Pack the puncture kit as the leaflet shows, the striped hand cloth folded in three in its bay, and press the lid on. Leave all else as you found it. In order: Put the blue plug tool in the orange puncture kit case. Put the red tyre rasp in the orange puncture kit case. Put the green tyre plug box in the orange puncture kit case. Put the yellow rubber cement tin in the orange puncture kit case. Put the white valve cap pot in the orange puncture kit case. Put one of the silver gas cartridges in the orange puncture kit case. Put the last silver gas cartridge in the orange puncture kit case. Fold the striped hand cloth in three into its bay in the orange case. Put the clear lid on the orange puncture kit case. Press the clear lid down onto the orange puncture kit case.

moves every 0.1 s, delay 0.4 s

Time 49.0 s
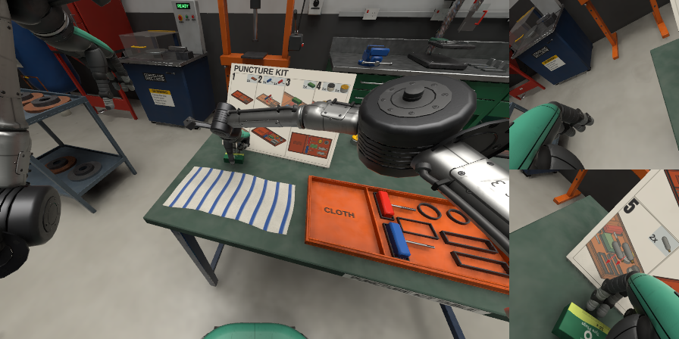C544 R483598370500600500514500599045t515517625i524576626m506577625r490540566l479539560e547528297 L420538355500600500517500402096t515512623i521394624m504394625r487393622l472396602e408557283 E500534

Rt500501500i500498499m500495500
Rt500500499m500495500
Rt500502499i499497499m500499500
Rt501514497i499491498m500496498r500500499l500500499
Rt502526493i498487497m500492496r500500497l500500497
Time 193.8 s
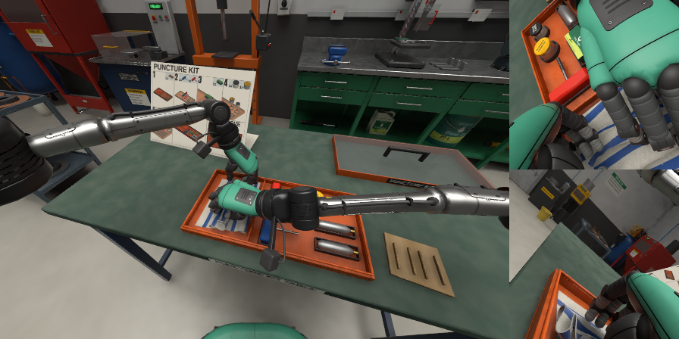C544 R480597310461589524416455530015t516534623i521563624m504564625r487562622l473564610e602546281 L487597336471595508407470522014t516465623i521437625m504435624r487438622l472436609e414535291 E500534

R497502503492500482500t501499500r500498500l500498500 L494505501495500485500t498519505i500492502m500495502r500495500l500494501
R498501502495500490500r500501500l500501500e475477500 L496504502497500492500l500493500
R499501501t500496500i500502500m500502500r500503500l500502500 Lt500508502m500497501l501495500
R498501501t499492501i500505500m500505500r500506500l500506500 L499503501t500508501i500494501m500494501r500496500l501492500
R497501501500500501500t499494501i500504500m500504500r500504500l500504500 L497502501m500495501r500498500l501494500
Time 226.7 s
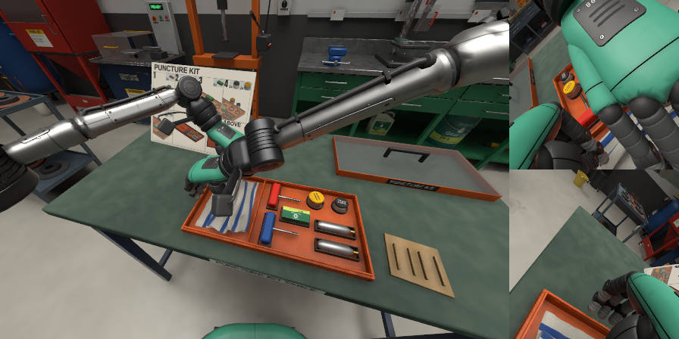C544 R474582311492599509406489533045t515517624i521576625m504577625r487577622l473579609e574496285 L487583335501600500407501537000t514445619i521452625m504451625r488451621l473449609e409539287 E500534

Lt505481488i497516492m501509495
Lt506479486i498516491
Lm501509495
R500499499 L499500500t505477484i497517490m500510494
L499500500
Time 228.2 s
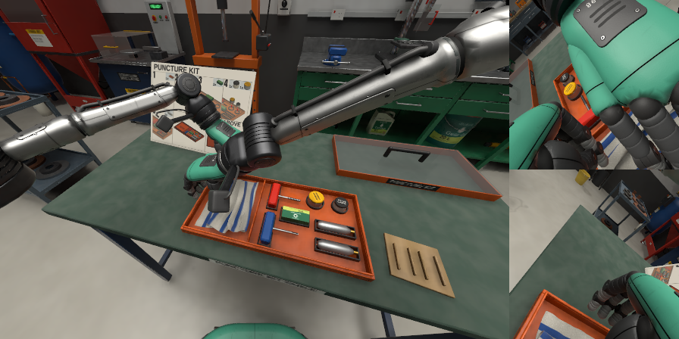C544 R474581311492599508406490533053t515512625i522582627m504579626r487573620l473578609e572494283 L487582335501600500407501537000t515442618i521456623m505451624r488449621l473447609e408538287 E500534

Ri500502500l500501489
Rr500500498l501500498
Rr500500499l501500498
R506500501500502500500t500502501i500498501m500498500r500500499 L499498501
R522500506499506499500 L494490507
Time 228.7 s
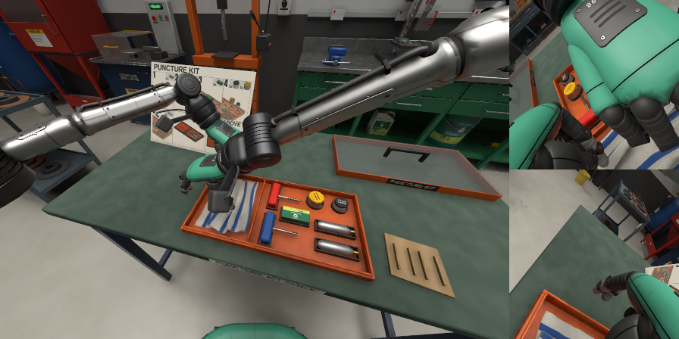C544 R474581311492599508406490533096t515488623i524605624m506606625r490540568l479538563e572494283 L487582335501600500407501537000t515442618i521456622m506451624r488449621l473447609e408538287 E500534

R539500512499510499500t500504501i500497500m500496500l500501499 L488481515500499500500
R552498516499513500500t500507502i500498501m500499501l500501499e547512487 L483473521
R557497517499515499500t500503501i501500500m500499500e557523485 L480469525500499501500
R559497518499516499500t499503501i500498501m500499500e557529481 L478470528500498501500
R559495519499516499500t500513502i499492501m500492500r500500498l500500498e551528476 L477471528
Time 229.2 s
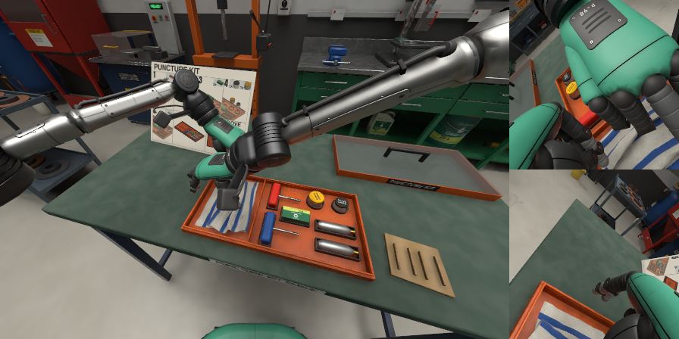C544 R480581313493599508408491538096t515489623i524604625m506604625r490540566l479538561e576494282 L485579337501600500407501537000t515442618i521456622m506451624r488449621l473447609e409537287 E500534

R559495520499516499500t500501500i500497500m500498500r500501500l500499500e546530473 L481476524
R559495520498516498500t500500499i500498499m500495500r500500501l500500501e538526472 L487481517501499501500
R558496519498516498500t500497498i500499499m500496500r500500501l500500501e532525472 L494490509
R556497519499516499500t500501499i500497500
R556499520499516499500t500503500i500496500m501495500
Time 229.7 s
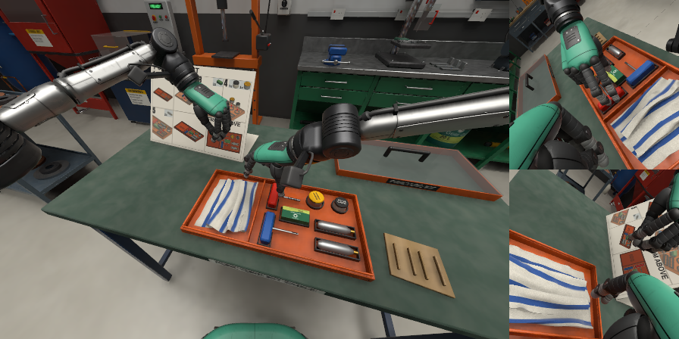C544 R510579323495600508422491563083t515500626i523597627m506599626r490540565l479539559e603505273 L473564351501600500406501535000t515442618i521456622m506451624r488449621l473447609e414531290 E500534

R557500521499516499500t500505500i500496500m501495500
R560498521499516499500i500496500m500495500
R562496521499516499500t500504500i500496500m500495500
R560493521498516500500t500504500i500496500m500495500
R557493521498516500500t500504500i500496500m500495500
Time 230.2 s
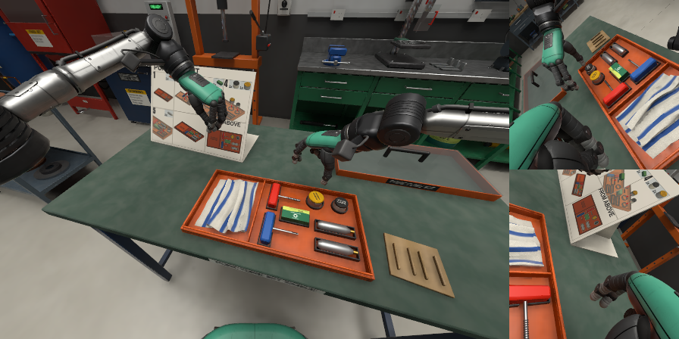C544 R541578333499600506444494583079t515499625i524593626m506593626r490540566l479539560e619518258 L471561355500600501406500534000t515442618i521456622m506451624r488449621l473447609e418528292 E500534

R557494520499516499500t500504500i500496500m500495500
R558496520499516499500t500504500i500496500m500495500
R559495520499516500500t500504500i500496500m500496500
R559494521499516500500t500504500i500495500m500495500
R559495520499516500500t500504500i500496500
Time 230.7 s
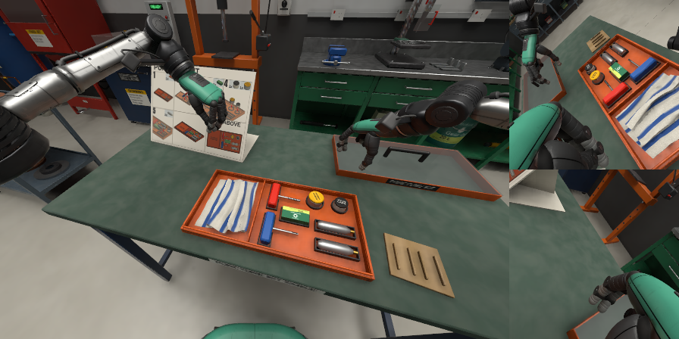C544 R573576345500600503471497596065t515506625i523587626m506585626r490540566l479539560e625524248 L471561355500600501406500534000t515442618i521456622m506451624r488449621l473447609e417528292 E500534

R559496520499516499500t500507500i500495500m500495500e495493508
R559496520500516499500t500504500i500495500m500496500
R557495520500516500500t500504500i500495500m500495500
R551496517500514500500t499504500i500495500
R541497513500511499500i500496500
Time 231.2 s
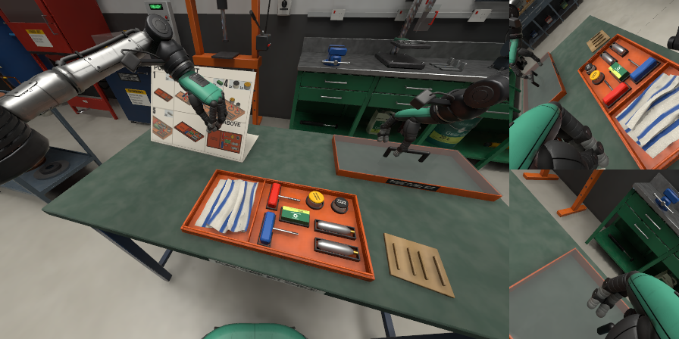C544 R605574355500600501500499600052t515512625i523580626m506578626r490540566l479539560e625526248 L471561355500600501406500534000t515442618i521456622m506451624r488449621l473447609e417528292 E500534

R522498507500506499500t500504500
R506498503t501508499i500495499m500496499r500500499l500500499
R499499501t500501500i500499500m500500499
Rt500501500m500501500r499500500l501500500
Rt500498500r500500501
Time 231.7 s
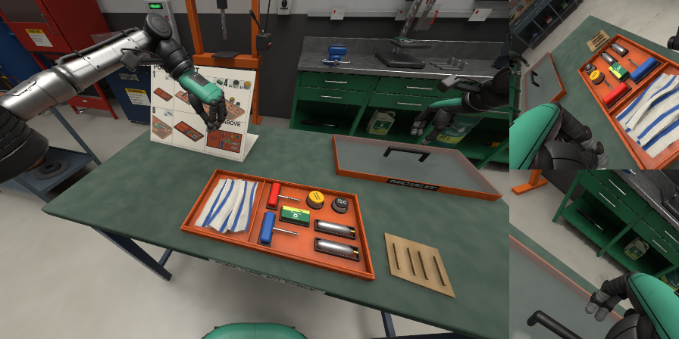C544 R632572363499600500525501597039t515519625i523573626m506572626r490540566l479539560e622523255 L471561354500600501406500534000t515442618i521456622m506451624r488449621l473447609e417528291 E500534

Ri500501500
R499500501
hold
hold
hold
R498509500
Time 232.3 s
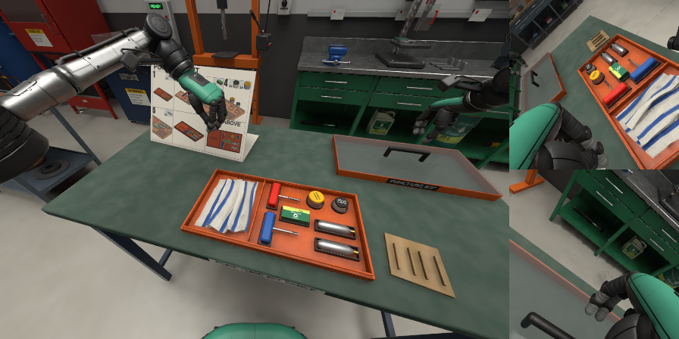C544 R632572364500600500525500597036t515521624i523572626m506572625r490540566l479539560e622523256 L471561354500600501406500534000t515442618i521456622m506451624r488449621l473447609e417528292 E500534

R495520499500500501500
R495525499
R497524499e501503500
R498521499e500501501
R498516500
